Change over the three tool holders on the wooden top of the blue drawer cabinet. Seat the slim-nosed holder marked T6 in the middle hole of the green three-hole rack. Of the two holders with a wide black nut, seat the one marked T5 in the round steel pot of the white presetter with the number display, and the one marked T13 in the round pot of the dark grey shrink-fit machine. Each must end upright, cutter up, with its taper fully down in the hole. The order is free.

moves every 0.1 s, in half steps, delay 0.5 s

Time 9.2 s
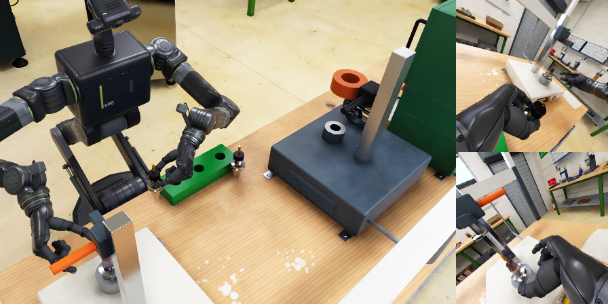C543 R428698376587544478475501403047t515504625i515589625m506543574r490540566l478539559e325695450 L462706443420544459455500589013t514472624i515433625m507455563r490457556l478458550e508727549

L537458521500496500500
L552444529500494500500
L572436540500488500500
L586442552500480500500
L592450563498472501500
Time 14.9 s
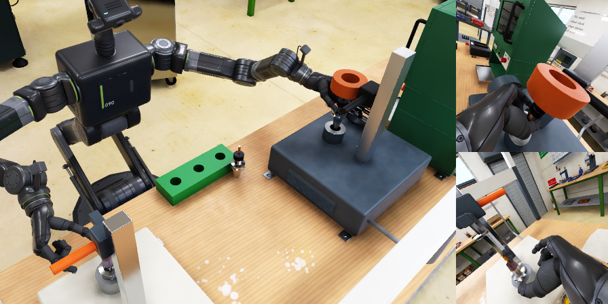C543 R428698376587544478475500403047t515504625i515589625m506543574r490540566l478539559e325694451 L596681502538545419409502458013t515472624i515433625m507455563r490457555l478458550e529709588

L500500503
L498500501
L498502501
L497500503e501498507
L497500503
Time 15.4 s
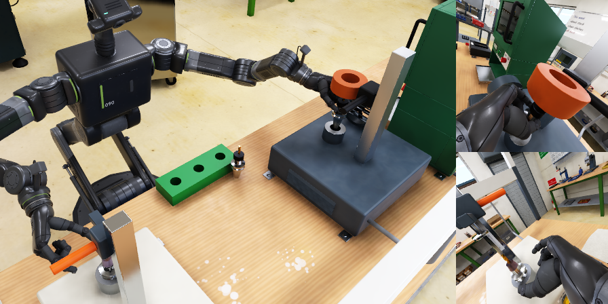C543 R428698376587544478475500403047t515504625i515589625m506543574r490540566l478539559e325694451 L596682503538545419409502458013t515472624i515433625m507455563r490457555l478458550e529709589

L497500503
L497502503
L498504504
L498506504
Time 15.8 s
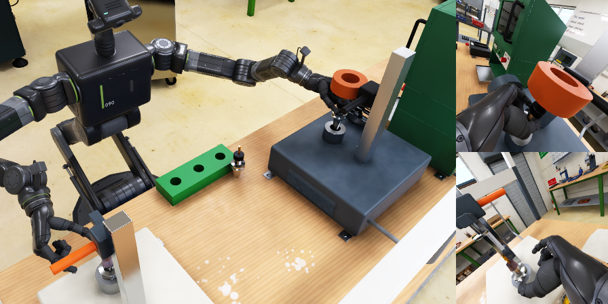C543 R428698376587544478475500403047t515504625i515589625m506543574r490540566l478539559e325694450 L596683502538545419409502458013t515472624i515433625m507455563r490457555l478458550e529709589

L500506503
L500508503
L498508504
L497508503
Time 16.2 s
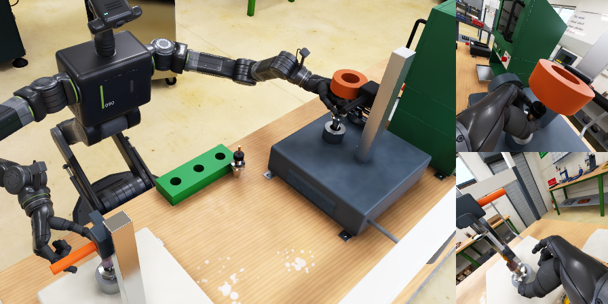C543 R428698376587544478475500403047t515504625i515589625m506543574r490540566l478539559e325694450 L596684502538545419409502458013t515472624i515433625m507455563r490457555l478458550e529709590

L498508501
L498508501
L498508501
L497508503
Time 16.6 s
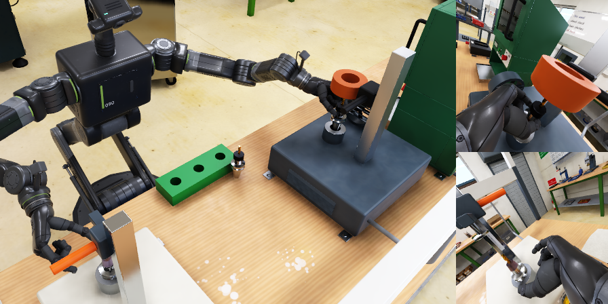C543 R428698376587544478475500403047t515504625i515589625m506543574r490540566l478539559e325694450 L596686503538545419409502458013t515472624i515433625m507455563r490457555l478458550e529711591

L498508501
L498508501
L498508501
L497508503
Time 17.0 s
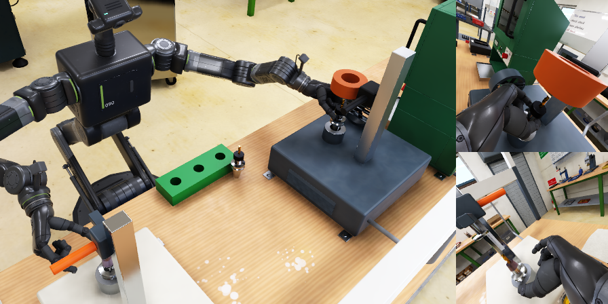C543 R428698376587544478475500403047t515504625i515589625m506543574r490540566l478539559e325694450 L596689502538545419409502458013t515472624i515433625m507455563r490457555l478458550e528712591

L497508503
L497508503
L498508501
L500504503
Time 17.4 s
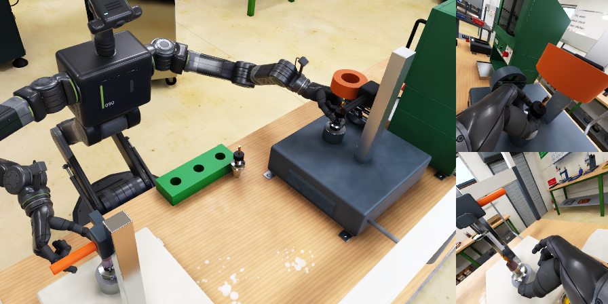C543 R428698376587544478475500403047t515504625i515589625m506543574r490540566l478539559e325694450 L596692502538545419409502458013t515472624i515433625m507455563r490457555l478458550e528713592

hold
L498496501
hold
hold
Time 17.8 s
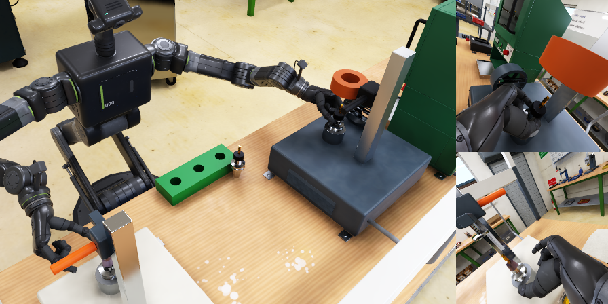C543 R428698376587544478475500403047t515504625i515589625m506543574r490540566l478539559e325694450 L596693502538545419409502458013t515472624i515433625m507455563r490457555l478458550e528715592

hold
hold
hold
Lt502478493i504522493
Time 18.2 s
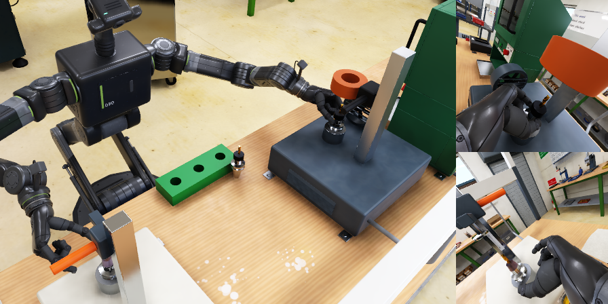C543 R428698376587544478475500403047t515504625i515589625m506543574r490540566l478539559e325694450 L596693502538545419409502458013t516472624i515433625m507455563r490457555l478458550e528715592

Lt501500500i500501500
L498494501t500501500i500499500
Lt500501500i499499500
L498494501t500501500i500499500
Lt500502500i500498500
Lt500509500i500492500m500501504r500502504l500501503
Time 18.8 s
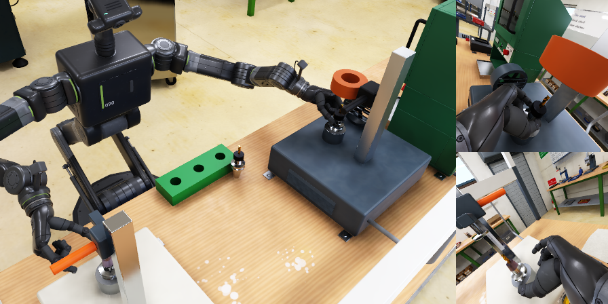C543 R428698376587544478475500403047t515504625i515589625m506543574r490540566l478539559e325694450 L596693502538545419409502458013t516472624i516433625m507455563r490457555l478458550e528715592

Lt500514500i500485500m500500506
Lt500516500i500483500m500500506r500502507l501502506
Lt500512500i500489500m500500506r500500504l500501503
Li500497500m500501505r500500504l501502503
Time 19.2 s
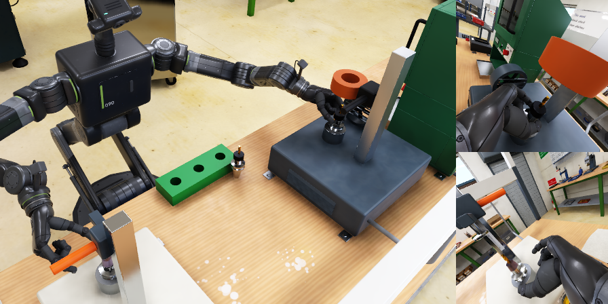C543 R428698376587544478475500403047t515504625i515589625m506543574r490540566l478539559e325694450 L596693502538545419409502458017t516475625i515430626m507455563r490457555l478458550e528714592

L501500504l501501503
Lr500500502
Lr500500502
Ll500500501
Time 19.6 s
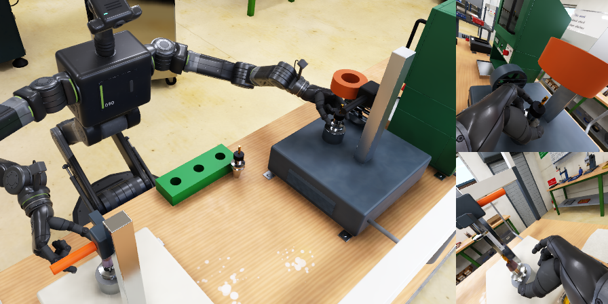C543 R428698376587544478475500403047t515504625i515589625m506543574r490540566l478539559e325694450 L596693502538545419409502458041t515490625i515413626m507456570r490459562l478460555e528714592

Lr500501501
hold
R503498500t500501500i500499501 L497496508
R510502499 L492492518
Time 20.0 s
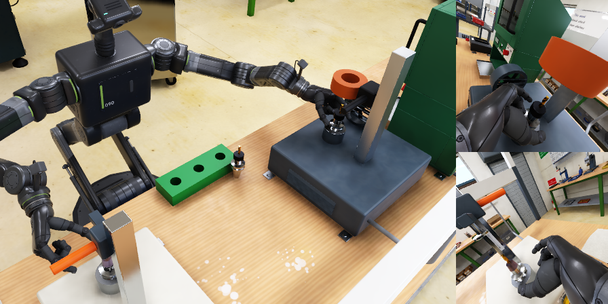C543 R428698376587544478475500403047t515504625i515589625m506543574r490540566l478539559e325694450 L597693502538545419409502458045t516495625i515412626m507457574r490459565l479461559e528714592

R523508496t500503500i500497500 L485484537
R539512490t500509500i500489500m500500499 L475474556
R550514488t499500500i500501500m501500500 L470466572
R552510486t500503500i500498500m501500500 L467462574500502500500
R543508489t500502500i500497500m500500501 L470466563e496484559
R533502492t500503500i500497500m499500500 L477476547
